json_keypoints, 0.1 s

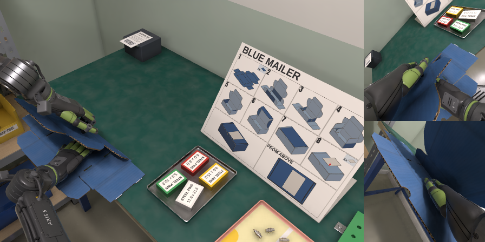R 347 71 755, 35 6 -93, 81 48 33, 30, tips 56 104 74, 27 144 96, 4 153 102, -18 145 97, -40 123 86. L 363 71 895, -23 3 -97, -96 15 23, 0, tips 64 -96 80, 23 -81 106, 4 -86 112, -13 -78 106, -31 -68 91. Base. Camera 153 -557 1506, 52 50 -69, 69 -72 0
{"right": {"points": [304.4, 63.4, 867.2, 326.3, 58.5, 746.7, 366.8, 82.7, 763.5], "thumb": [55.9, 103.5, 74.2], "index": [26.5, 144.0, 95.9], "middle": [4.0, 153.4, 101.8], "ring": [-17.9, 144.9, 97.2], "little": [-39.7, 122.6, 85.5]}, "left": {"points": [390.8, 67.0, 1011.6, 353.4, 72.2, 897.3, 372.6, 69.2, 892.6], "thumb": [64.5, -95.6, 79.7], "index": [22.8, -81.1, 105.8], "middle": [4.5, -85.7, 111.9], "ring": [-13.1, -78.3, 105.9], "little": [-31.5, -68.3, 91.3]}, "base": [0.0, 0.0, 0.000]}

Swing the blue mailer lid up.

{"right": {"points": [306.8, 64.5, 860.2, 329.7, 59.5, 741.2, 358.8, 76.8, 751.3], "thumb": [56.1, 103.4, 74.3], "index": [26.6, 135.1, 105.8], "middle": [7.0, 145.4, 110.7], "ring": [-18.0, 144.8, 97.3], "little": [-40.1, 122.0, 85.9]}, "left": {"points": [408.1, 66.9, 1058.6, 370.5, 72.7, 944.4, 389.7, 69.7, 939.6], "thumb": [64.2, -96.3, 78.9], "index": [22.8, -80.1, 104.8], "middle": [5.5, -83.9, 111.8], "ring": [-13.2, -78.2, 105.9]}, "base": [-0.2, -0.2, 0.000]}
